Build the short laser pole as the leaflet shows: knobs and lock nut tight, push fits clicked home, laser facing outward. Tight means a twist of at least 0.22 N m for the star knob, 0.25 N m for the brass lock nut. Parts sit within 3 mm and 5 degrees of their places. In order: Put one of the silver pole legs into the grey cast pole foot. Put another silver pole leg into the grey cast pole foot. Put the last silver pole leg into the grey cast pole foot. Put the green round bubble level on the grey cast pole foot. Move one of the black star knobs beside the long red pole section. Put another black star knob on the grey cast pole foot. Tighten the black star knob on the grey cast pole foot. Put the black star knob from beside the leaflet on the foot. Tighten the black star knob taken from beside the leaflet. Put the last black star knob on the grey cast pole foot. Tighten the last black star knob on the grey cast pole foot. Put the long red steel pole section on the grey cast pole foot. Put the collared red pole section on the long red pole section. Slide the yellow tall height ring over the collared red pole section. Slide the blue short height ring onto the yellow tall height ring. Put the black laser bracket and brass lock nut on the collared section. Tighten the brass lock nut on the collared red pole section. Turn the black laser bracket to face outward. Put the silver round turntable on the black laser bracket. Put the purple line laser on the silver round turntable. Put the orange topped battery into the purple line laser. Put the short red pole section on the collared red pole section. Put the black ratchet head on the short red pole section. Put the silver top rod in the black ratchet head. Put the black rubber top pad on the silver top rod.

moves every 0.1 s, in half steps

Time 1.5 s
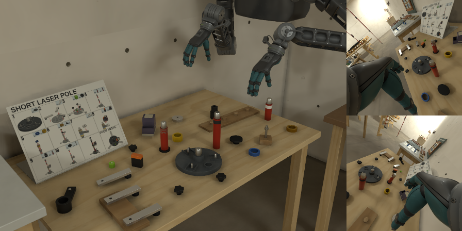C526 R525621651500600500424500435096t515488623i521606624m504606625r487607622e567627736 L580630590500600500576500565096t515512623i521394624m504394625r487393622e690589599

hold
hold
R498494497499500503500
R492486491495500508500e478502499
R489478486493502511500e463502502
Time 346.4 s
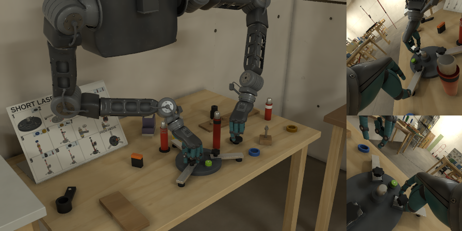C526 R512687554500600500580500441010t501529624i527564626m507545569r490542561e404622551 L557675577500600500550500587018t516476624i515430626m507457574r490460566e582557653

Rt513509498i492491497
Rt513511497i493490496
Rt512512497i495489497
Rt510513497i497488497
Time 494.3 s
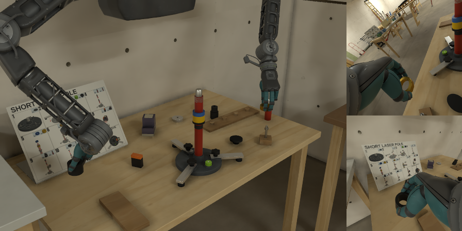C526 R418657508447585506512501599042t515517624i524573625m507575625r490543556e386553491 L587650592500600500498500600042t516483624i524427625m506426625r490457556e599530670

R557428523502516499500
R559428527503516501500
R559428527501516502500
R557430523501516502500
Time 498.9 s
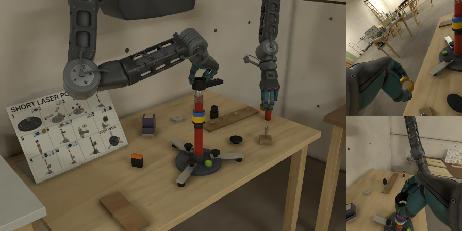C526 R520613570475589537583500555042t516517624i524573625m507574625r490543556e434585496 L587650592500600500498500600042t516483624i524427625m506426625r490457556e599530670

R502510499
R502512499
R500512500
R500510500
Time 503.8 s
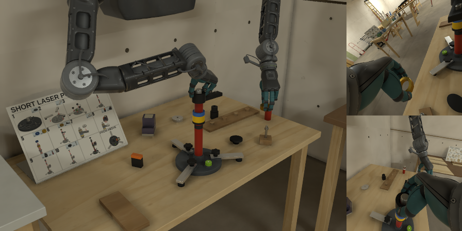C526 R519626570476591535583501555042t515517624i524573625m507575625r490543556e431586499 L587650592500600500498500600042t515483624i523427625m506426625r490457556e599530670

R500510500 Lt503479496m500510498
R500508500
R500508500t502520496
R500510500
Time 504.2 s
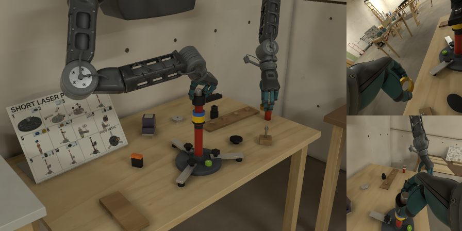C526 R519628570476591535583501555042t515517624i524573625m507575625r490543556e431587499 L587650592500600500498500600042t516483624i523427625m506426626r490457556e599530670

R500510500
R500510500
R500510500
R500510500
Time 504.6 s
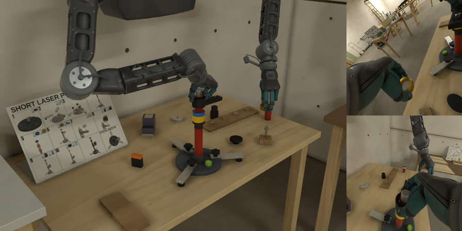C526 R520631570476591535583501555042t515517624i524573625m507575625r490543556e431587500 L587650592500600500498500600042t516483624i523427625m506426626r490457556e599530670

R500510500
R500510500
R500510500
R499510498 Lt500479496
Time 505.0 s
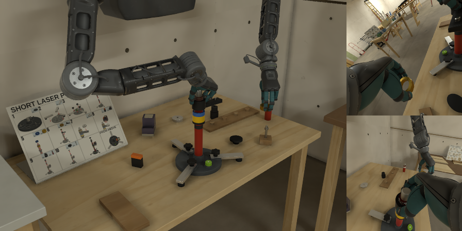C526 R520633570476591535583501555042t515517624i524573625m507575625r490543556e431587500 L587650592500600500498500600042t516483624i523427625m506426626r490457556e599530670

R499510498
R500510500
R500508500
R500506500
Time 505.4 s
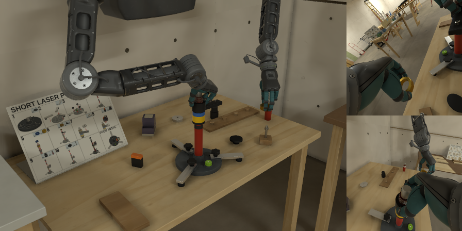C526 R520635570476591535583501555042t515517624i524573625m507575625r490543556e430587500 L587650592500600500498500600042t515483624i523427625m506426626r490457556e599530670

R500506500
hold
R500506500
hold
R500500500
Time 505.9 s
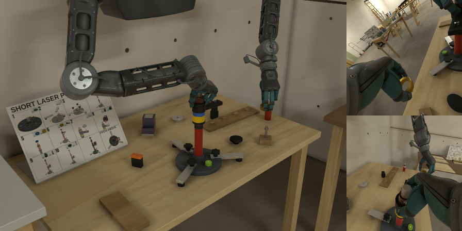C526 R520635570476591535583500555041t516517624i524572625m507574625r490543556e431588501 L587650592500600500498500600042t515483624i523427625m506426626r490457556e599530670

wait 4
Lt502479496
Rt501519497i498492499m500491498
Rt501508499i499496499m500496499
Rt500499500i500501500m500501500
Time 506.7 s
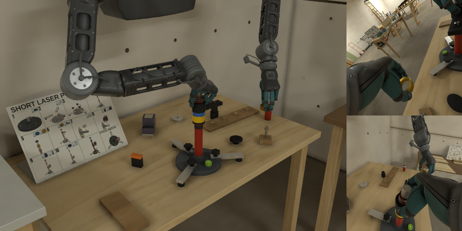C526 R520635570476591535583501555042t516517624i524573625m507575625r490543556e431588501 L587650592500600500498500600042t515483624i523427625m506426626r490457556e599530670

Rt500498500i500503500m500503500
Rt500496500i500504500m500504500
Rt500489500i500514500m500512500r500498503
Rt499491500i500512500m500510500r500499505
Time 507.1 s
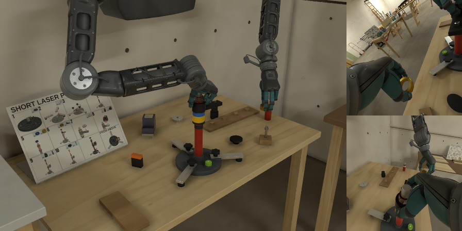C526 R520636570476591535583501555054t516511624i524579625m507581625r490543557e431588501 L587650592500600500498500600042t515483624i523427625m506426626r490457556e599530670

Rt499495500i500508500r500499505
Rr500499506
hold
Rr500499504
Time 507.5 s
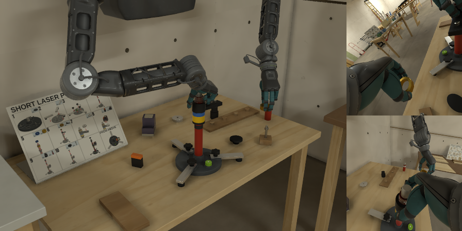C526 R520636570476591535583501555066t515506624i524587625m507587625r490541564e431588501 L587650592500600500498500600042t515483624i523427625m506426626r490457556e599530670

hold
hold
R512490481
R524480459
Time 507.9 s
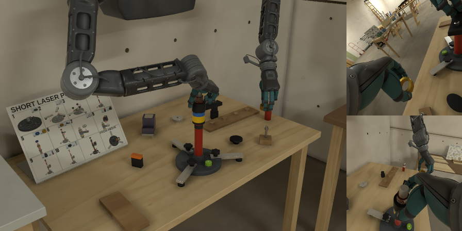C526 R521634567476591535583501555066t515506624i524587625m507587625r490541566e431587500 L587650592500600500498500600042t515483624i523427625m506426626r490457556e599530670

R534470434
R532468419497502499500
R502476412494506499500
R467490412493508497500
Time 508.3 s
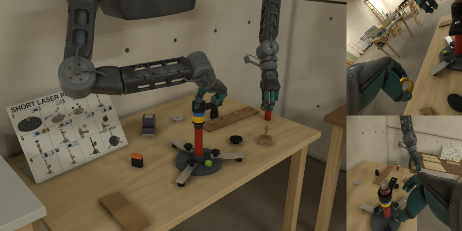C526 R524628550478592533585501553066t515506624i524587625m507587625r490541566e432582493 L588649592500600500498500600042t515483624i523427625m506426626r490457556e599530670

R439500418492510495500
R429508424491512494500
R423512430490512495500
R418516440490512495500
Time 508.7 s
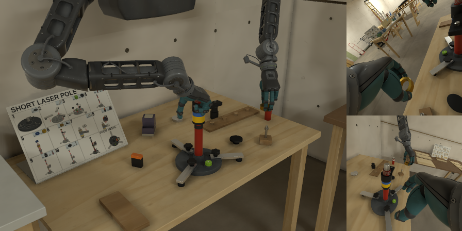C526 R509630533485595528589501545066t515506624i524587625m507587625r490541566e412573489 L587650592500600500498500600042t515483624i523427625m506426626r490457556e599530670

R413522462488512496500 Lt503479496m500511496
R406532485486512497500
R402538502485512495500
R400542510485512495500
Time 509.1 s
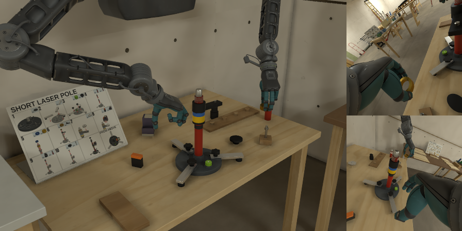C526 R489637530491598519593502536066t515506624i524587625m507587625r490541566e392560490 L587650592500600500498500600041t516483624i523427625m506426625r490457556e599530670

R402542509486512497500
R403542506486512497500
R404540505485512495500
R406538509485512495500
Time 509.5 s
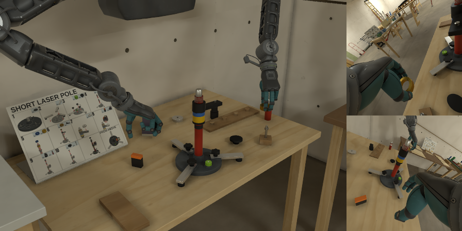C526 R467646531496599509596502527066t515506624i524587625m507587625r490541566e379546494 L587650592500600500498500600041t517483624i523427625m506426625r490457556e599530670

R420534507488510496500 Lt500479496m500510497
R432528505491508496500
R440526502491508496500e479478520
R446524503492506498500
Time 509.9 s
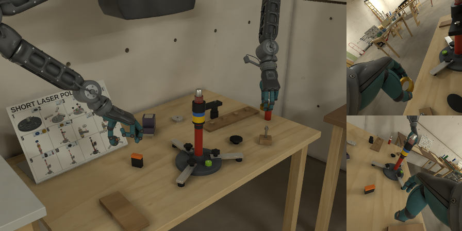C526 R453653531499600502598501520066t515506624i524587625m507587625r490541566e373540499 L587649592500600500498500600041t516483624i523428625m506426625r490457556e599530670

R454520502493506497500
R471512502494504499500
R487504501
hold
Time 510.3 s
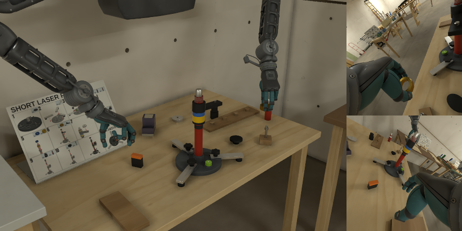C526 R448655532500600500598500518066t515506624i524587625m507587625r490541566e370538503 L587650592500600500498500600041t516483624i523428625m506426625r490457556e599530670

hold
R498500501
R498494501 L500494500
R500482500e500482500 L500480500e500480500
